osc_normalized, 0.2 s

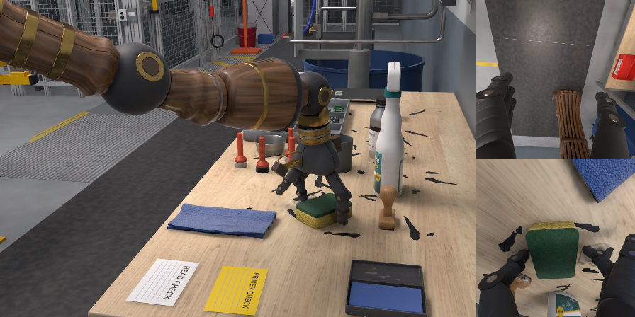R 577 -699 923, 12 -10 -99, 65 76 0, 86, tips 0 -52 145, 23 103 129, 0 51 146, -23 103 129. L 699 238 1089, 0 0 -100, 0 -100 0, 126, tips 0 76 145, 23 -74 147, 0 -74 147, -23 -74 147. Camera -415 -804 1378, 91 25 -33, 25 -97 -4

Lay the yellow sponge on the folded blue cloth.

[-0.012, -0.011, 0.002, 0.000, 0.000, -0.001, -0.37, 0.000, 0.000, 0.000, 0.000, 0.000, 0.000, 0.000, 0.000, 0.000, 0.000, 0.000, 0.000, 0.000, -0.003, 0.000, 0.000, 0.000, -0.001, -1.00, 0.000, 0.000, 0.000, 0.000, 0.000, 0.000, 0.000, 0.000, 0.000, 0.000, 0.000, 0.000]
